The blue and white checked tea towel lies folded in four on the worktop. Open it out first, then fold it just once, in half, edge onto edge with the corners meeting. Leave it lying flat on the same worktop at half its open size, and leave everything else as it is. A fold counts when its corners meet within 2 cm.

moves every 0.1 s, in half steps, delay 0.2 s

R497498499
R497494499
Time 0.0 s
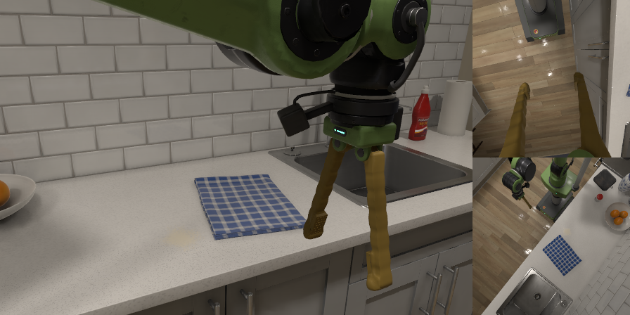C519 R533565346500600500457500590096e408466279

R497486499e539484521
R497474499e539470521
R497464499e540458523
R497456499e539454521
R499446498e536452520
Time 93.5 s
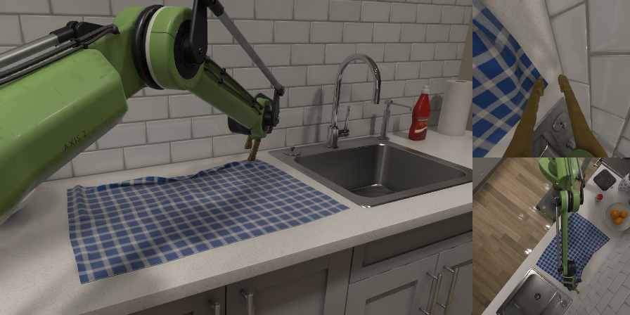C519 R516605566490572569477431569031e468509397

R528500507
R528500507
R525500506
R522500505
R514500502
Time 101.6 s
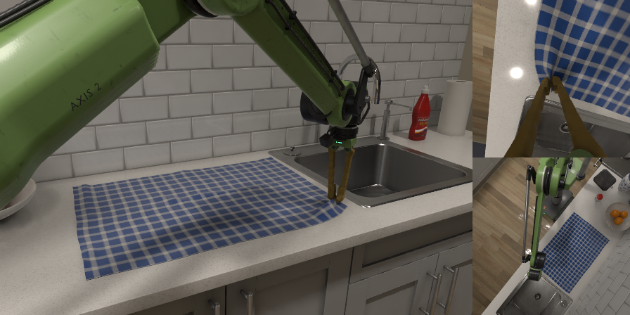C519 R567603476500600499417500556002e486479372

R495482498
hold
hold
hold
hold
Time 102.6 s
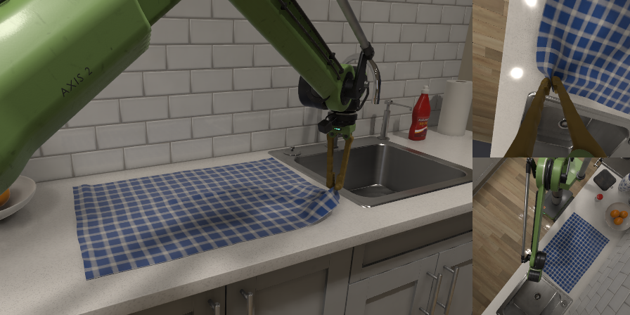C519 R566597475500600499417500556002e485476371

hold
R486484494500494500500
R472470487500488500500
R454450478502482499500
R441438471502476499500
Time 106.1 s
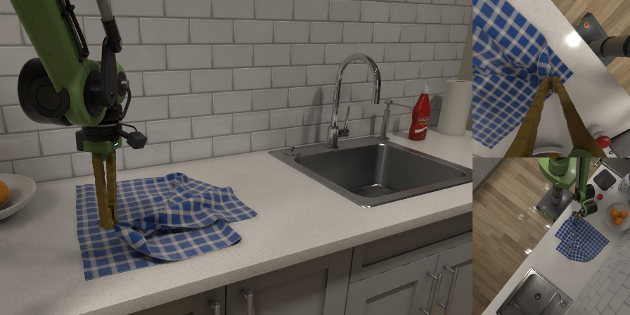C519 R439596414500600495486495401002e427427334

R480548492506490499500
R484538494504492500500
R489520496
hold
hold
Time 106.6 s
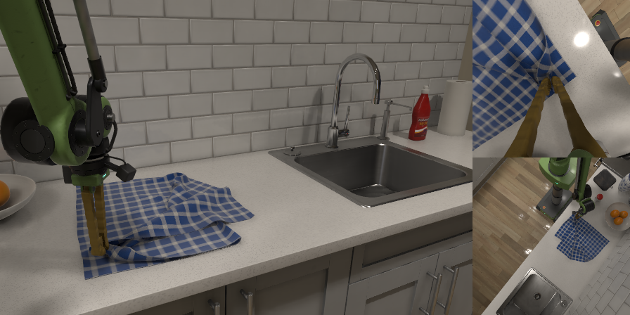C519 R436606412500600500493500400002e426431343

hold
hold
R493500499
R488502499500500500540
R489504501500498500540
R492502502500498500540
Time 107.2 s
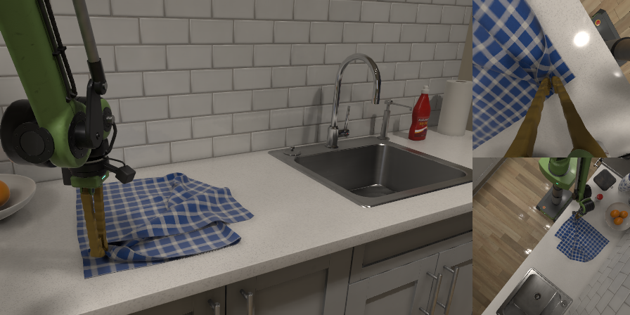C519 R435606412500600500493500400002e426431344

R494500501500500500540
R496496500500500500538
hold
R497492499
R497480499
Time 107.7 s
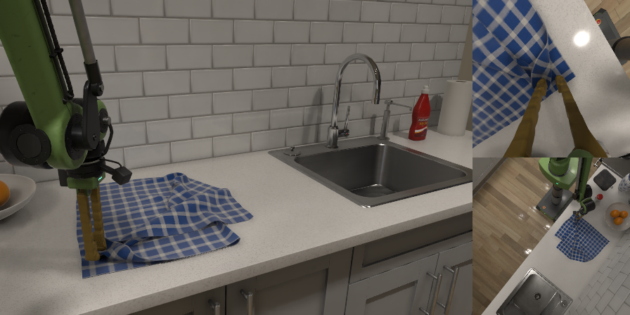C519 R434607412500600500493500400028e425431344

R499462498500502500500
R509448505500508500500
R520442515500516500500
R543460528502530499500
R561480539502544499500
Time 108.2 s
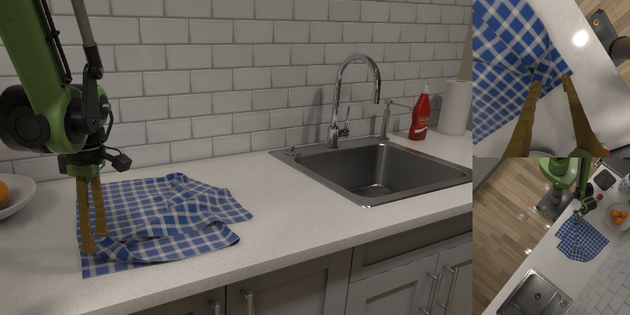C519 R435598413500600500489500401045e425426333

R571492546499552498500
R574494547499554498500
R574494547501552497500
R574494547501552497500
R573494549501554497500
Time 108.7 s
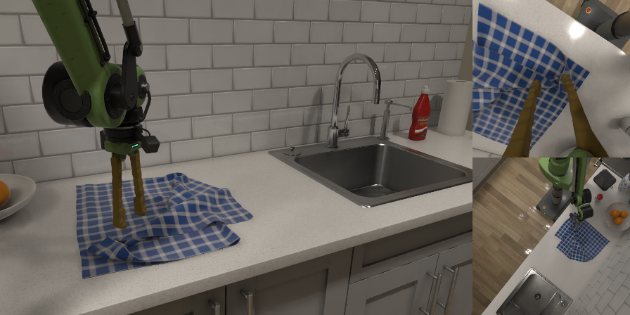C519 R453593424500600499449499414045e432429337

R570496548502552499500
R574500551502552499500
R575504555501552497500
R576508561501552497500
R576510565501552497497
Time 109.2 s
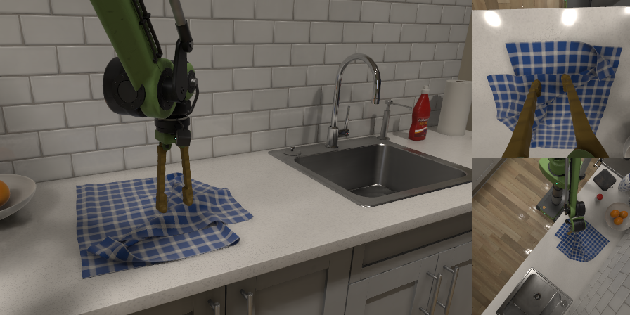C519 R476593440499600500411499454045e441434346

R576512565501552497500
R575512568501552497500
R571512564502548499500
R566512559502544499500
R552510548502536499500
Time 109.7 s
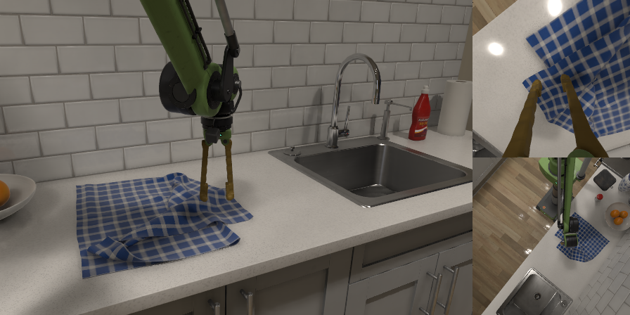C519 R495596456500600499400500496042e452445359

R535506532501526497500
R516500515
R504498503502504499500
R497498499
hold
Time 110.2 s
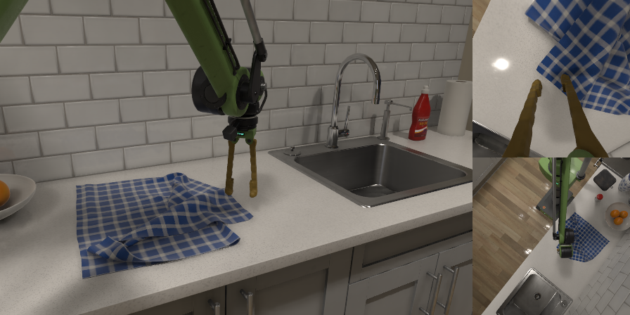C519 R506598465500600500402500520042e456450364

hold
hold
R496508491
R492520484
R490530478
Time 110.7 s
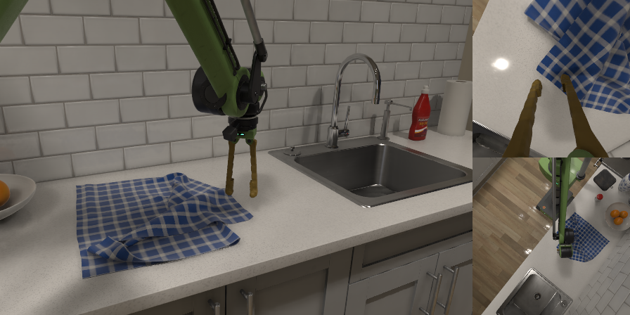C519 R506598465500600500402500521042e456450364

R488536475
R491536482
R497528493
R499516498
hold
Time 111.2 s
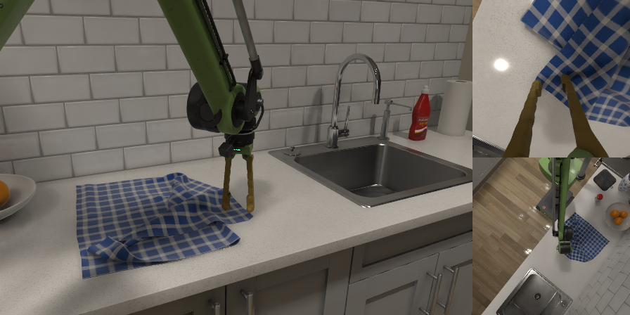C519 R504607460500600500402500521042e458453366

hold
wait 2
R497498499
R496500497
R497502499
hold
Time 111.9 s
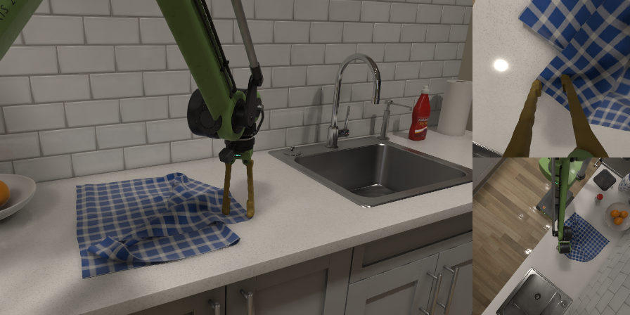C519 R504609460500600500402500521042e458453366

R498500501
R497502499
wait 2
R499500498500500500492
R498500496
R496500497500500500490
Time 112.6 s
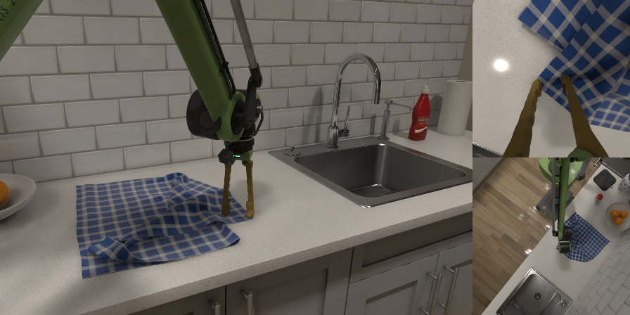C519 R504609460500600500402500521042e458453366

R498500501
R498502501500500500490
R499502498500500500490
R497502499500500500490
R498500501500500500490
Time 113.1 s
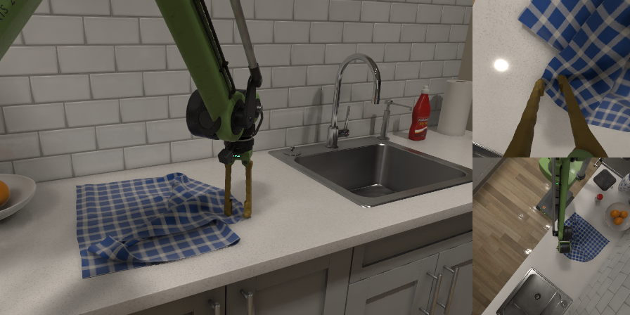C519 R504609459500600500402500521023e458453366

R498500501500500500490
R499502498
R497502499500500500495
R498502501
R498500501
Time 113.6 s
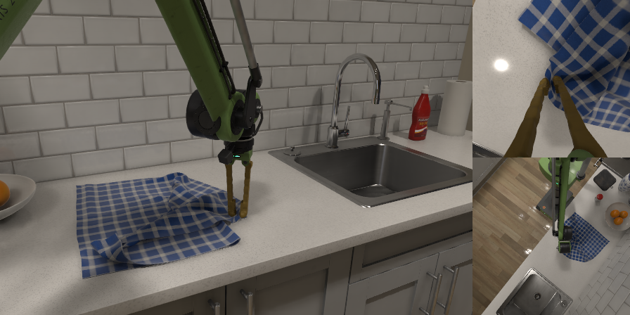C519 R504609459500600500402500521003e458453366

hold
R499500498
hold
hold
hold
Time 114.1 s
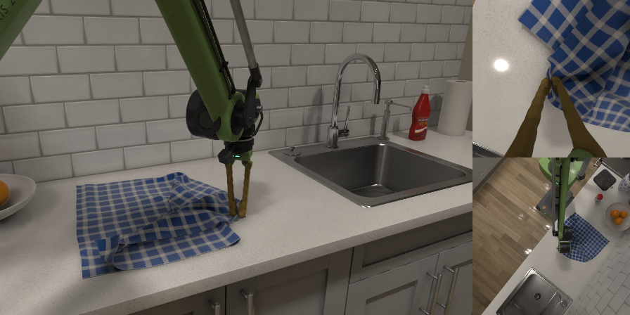C519 R504609459500600500402500521002e458453366

hold
hold
hold
hold
hold
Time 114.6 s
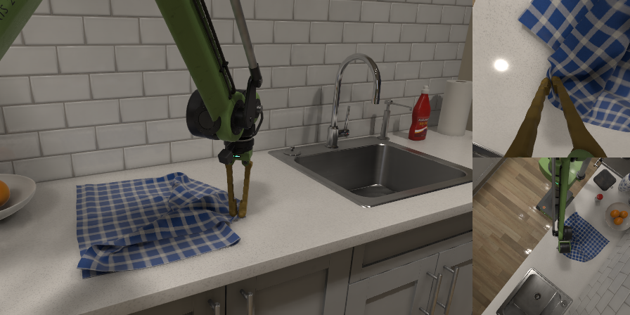C519 R504609459500600500402500521002e458453366

hold
R497496499
R496488500
R492476502
R487460502
R486450502
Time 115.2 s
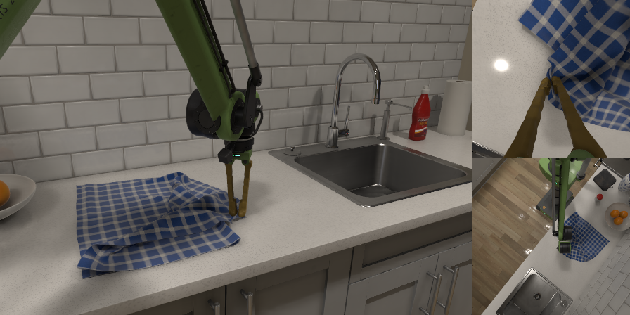C519 R503608459500600500402500521002e457452365

R487452502
R492466502
R496482500
R497492499
hold
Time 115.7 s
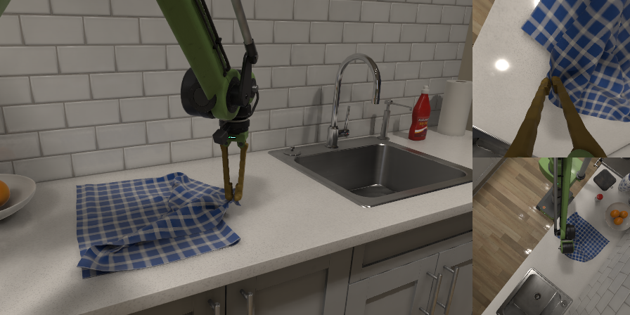C519 R501597460500600500402500521002e454447360

hold
hold
R484486503
R469470508500504500500
R447452514500508500500
R434438519500508500500
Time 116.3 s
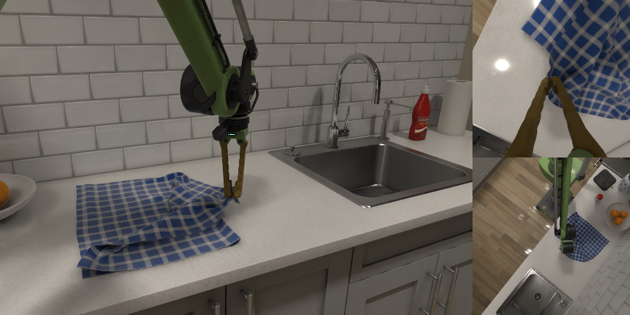C519 R499595461500600500402500521002e452445359

R424432521500510500500
R417430522500510500500
R412438525500512500500
R408450526501512502500
R403462529501512502500
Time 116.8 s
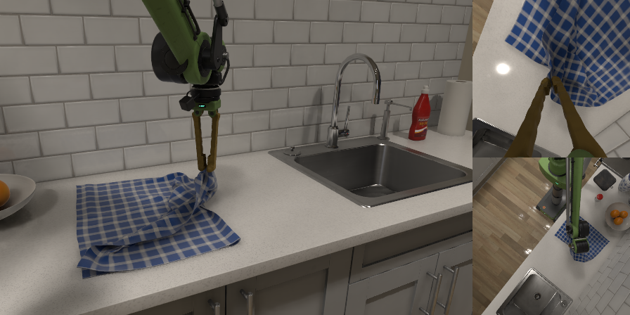C519 R480579466501600499405501530002e441438353

R399472529501512502500
R395484531500512500500
R395492531500512500500
R395504531501514502500
R396514528501514502500
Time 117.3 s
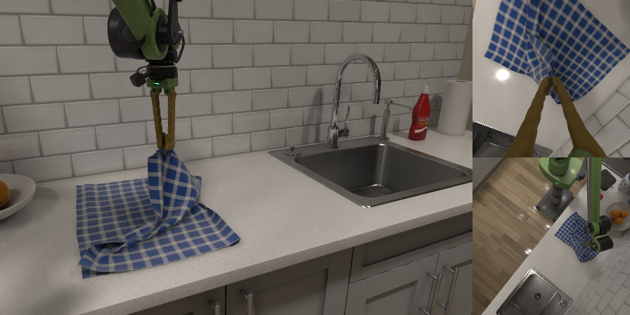C519 R453571474501600499409501541002e430438354

R398522527501514502500
R399530529501514502500
R405542528501514502500
R410550526501516502500
R416558523501516502500
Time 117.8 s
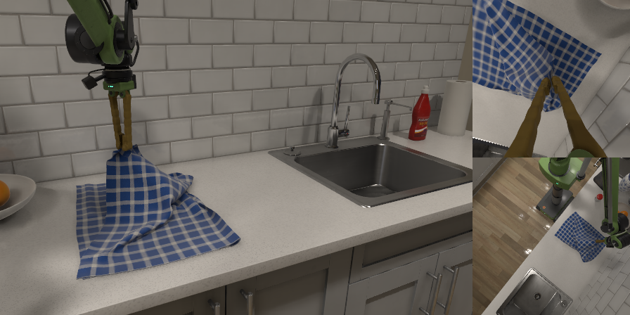C519 R426577483501600499415501552002e420443363

R427564520501516502500
R445562515501512502500
R460554508500506500500
R470552506500504500500
R474556506501504502500
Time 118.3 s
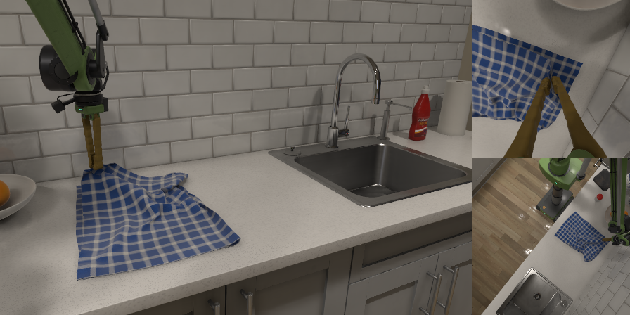C519 R407593488500600500422500563002e413453374

R478550506501504502500
R484538503
R489520501500502500500
hold
hold
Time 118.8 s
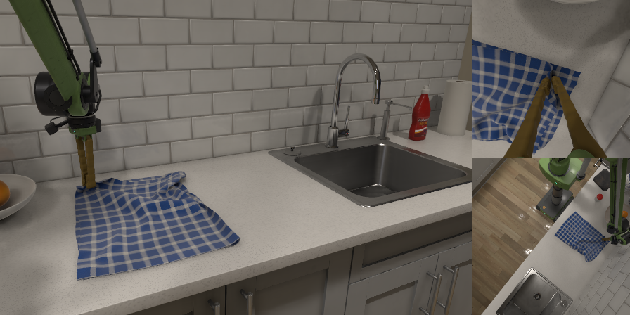C519 R402607490500600500424500565002e410460380

hold
R499500498500500500540
R499500498500500500540
R499500498503500501540
R499498498504500503540
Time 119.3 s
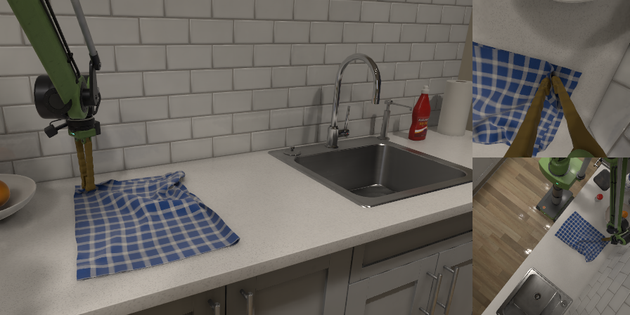C519 R402607490500600500424500565003e410460380

R501498497504500505540
R501500497507500505539
R501500497507500505500
R502500495506500504500
R501502497504500505500
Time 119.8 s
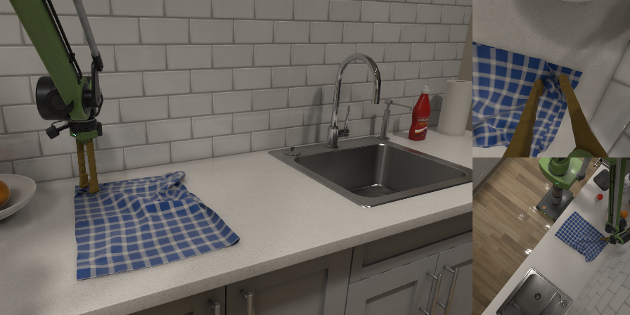C519 R402607489496600504425494565043e412458378

R497500499504500505496
R486498509507500505500
R476496518509500505484
R468496526510500506500
R466496530511500508482
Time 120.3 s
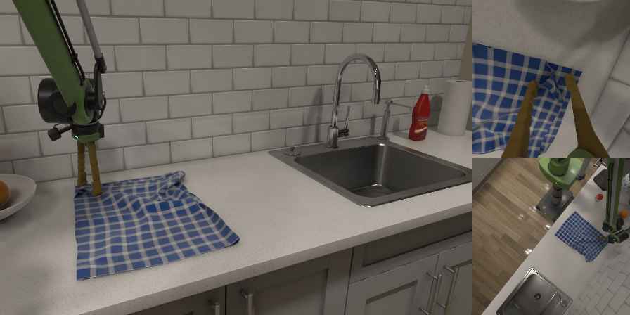C519 R401607490492599510425487565057e412457377

R466498530512500507500
R463498529512500507491
R463496529512500507500
R467492529511500508493
R473476522508500507500
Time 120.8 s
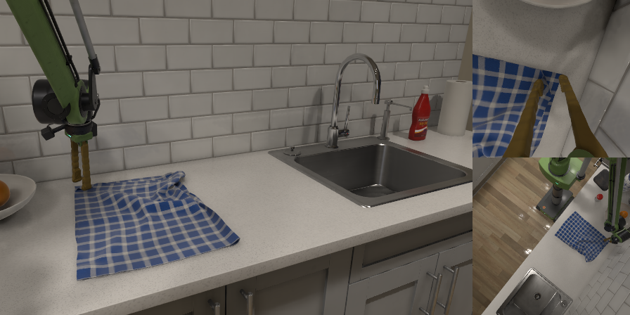C519 R392606498486597520426476563028e410459379

R486456513505500502504
R521450501500494496500
R554456492493488490510
R582468487489482486500
R595476485488480484510
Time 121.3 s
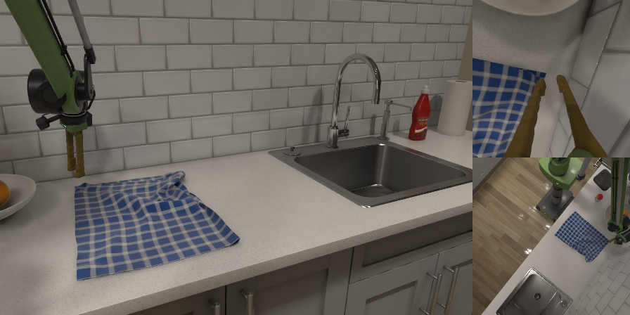C519 R394597502485597521423475559029e412455375

R599482488487478482500
R597486493488476484500
R587490500491470486500
R574494506494466492500
R570496511495464494500
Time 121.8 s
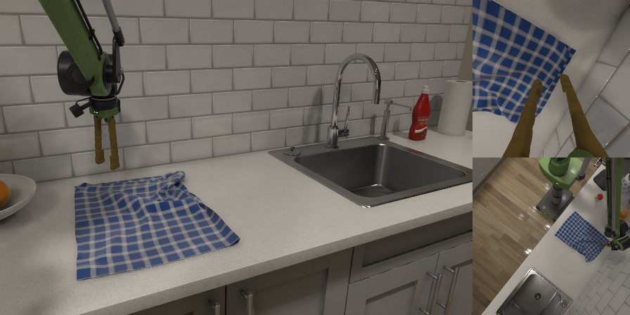C519 R418592500494599509411491544039e420455375

R568498516495464494500
R568500516495464494500
R568500516497466495500
R565498515497468495500
R561498515496468495500
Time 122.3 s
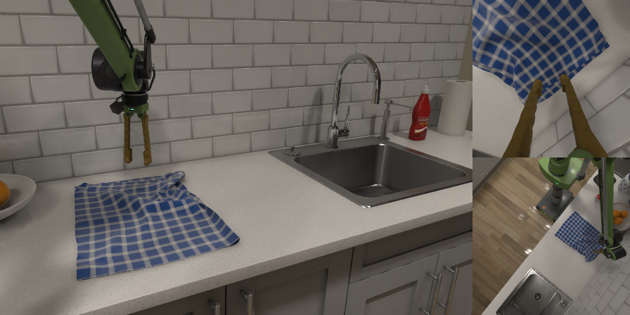C519 R437592504497600503401497512039e428459380

R548498512496474497500
R530500508498484496500
R514498502
R502498499501498497500
hold
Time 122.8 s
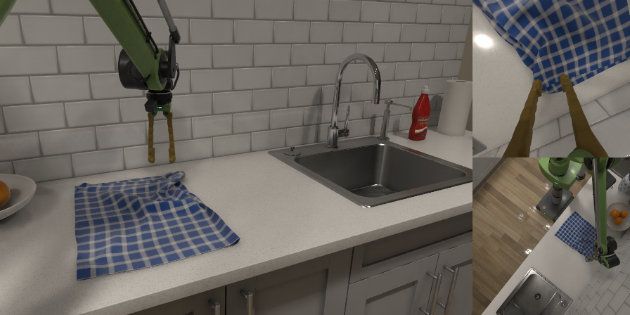C519 R451592507500600500401500490039e432463382

hold
R503502505503496501497
R508508512507490501500
R515514517512484503488
R519520522515480504481
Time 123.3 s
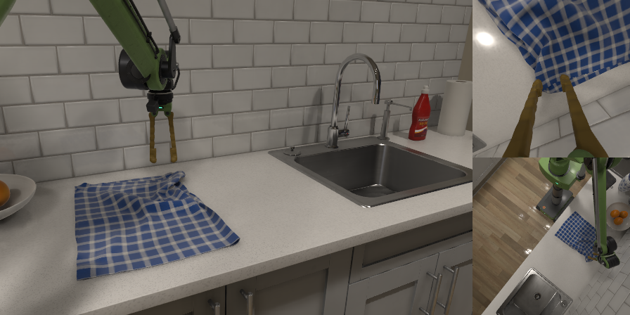C519 R452592507500600501401500487037e433463382

R524524526518478505500
R525524528518476505487
R519522522516478506500
R514520515512484503500
R510524511507492501500
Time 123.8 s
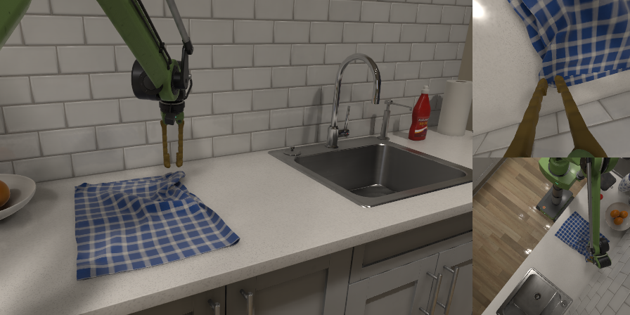C519 R458599515493598516406499466011e438466384

R506528508
R503530507
R502526504
R500514500
hold
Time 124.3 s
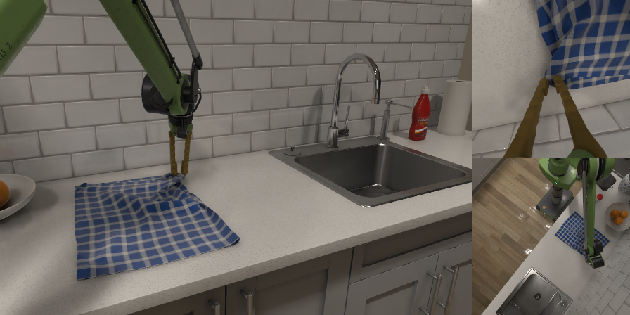C519 R460606517492598519407500463011e440470387

R497498499
hold
hold
hold
R499500498
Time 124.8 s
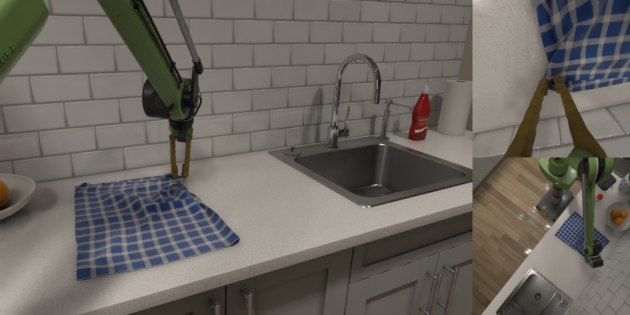C519 R460608517492598519407500463011e440471387

hold
R499500498
R497500499
R497502499
hold
hold
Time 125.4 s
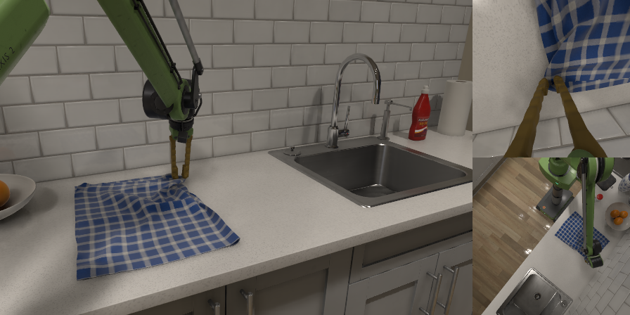C519 R461608517492598519407500463011e440471387

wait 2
R497500504
R498500514
R498500523
R498500528
R498500528
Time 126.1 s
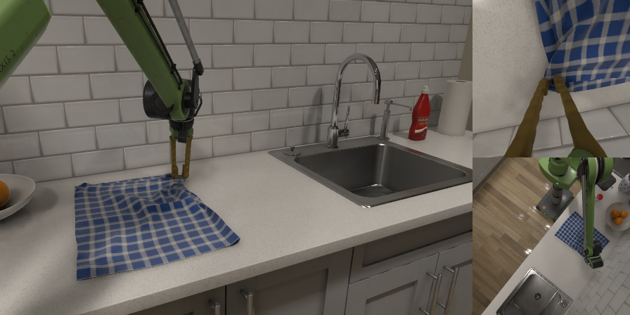C519 R461608519492598519407500463011e440473389

R497502526
R497502526
R498500528
R498500528
R497502526
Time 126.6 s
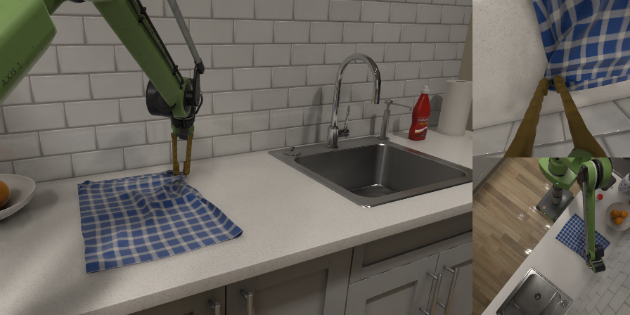C519 R460608527492598519407500463011e440479392

R496502520
hold
hold
hold
hold
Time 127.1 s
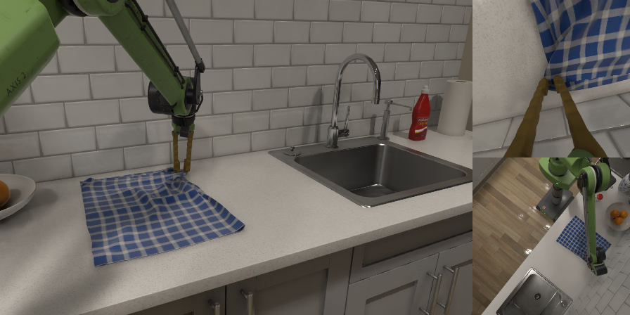C519 R460608531492598519407500463011e440482394

R500484500
R504470498
R508454494
R516448488500498500509
R530460474496488495500
R545476460490480494517
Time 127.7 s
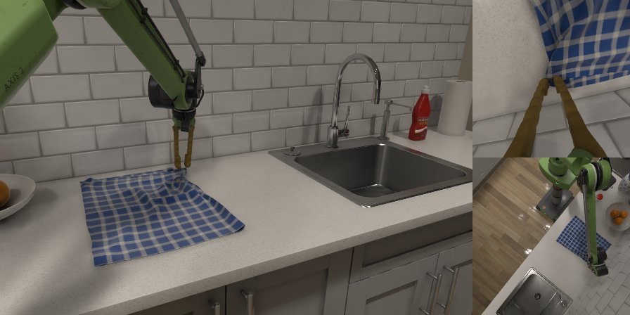C519 R462602530492598519407500462011e441477391

R557488453487474491500
R563492447486472489510
R562492448487474491500
R553494454487478491507
R544496463488482493500
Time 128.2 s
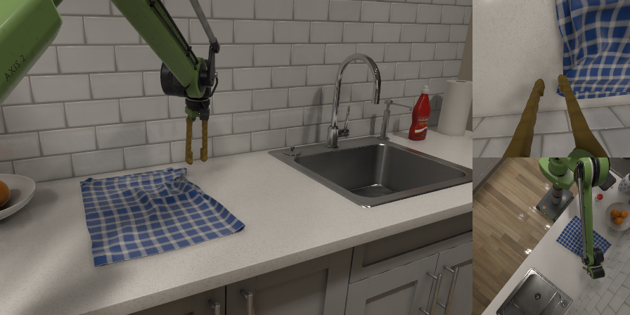C519 R477596517497600507418501442036e446473388

R528496475493488495500
R514498487496494497500
hold
hold
hold
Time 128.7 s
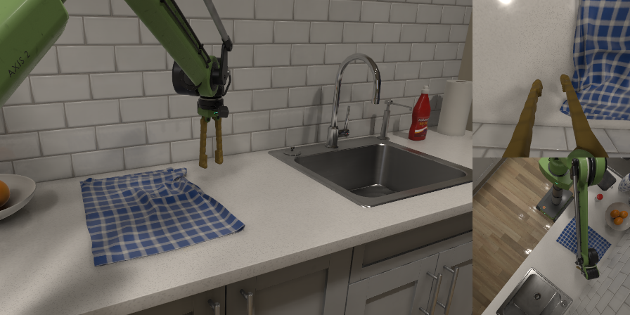C519 R485596511500600501425501434040e448472387

R493500495501504497500
R486504489504510494500
R477508480506516488500
R473512475508522485500
R471514476510522484500
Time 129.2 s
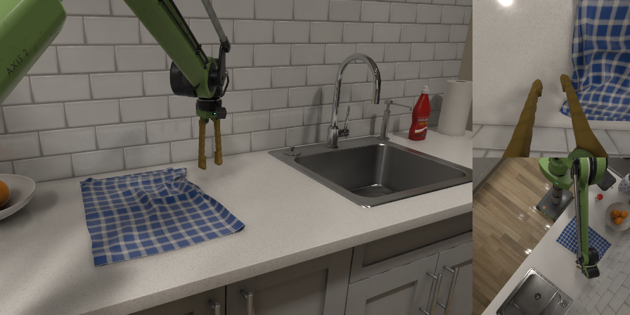C519 R483597510503600503421504438040e445469385

R473514477509520487500
R481520483505514491500
R487526491500508496500
R493528495499504498500
R494526496
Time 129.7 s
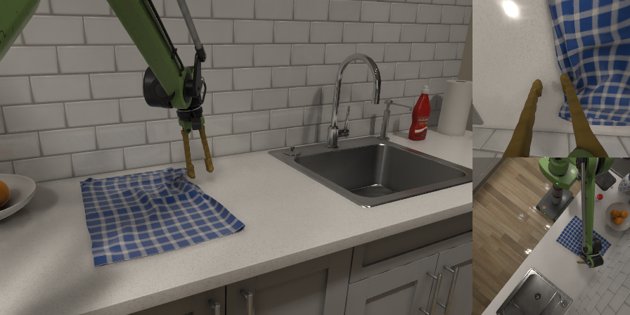C519 R477602505515599508413517453040e440465383

R495514498
hold
hold
hold
R497500499
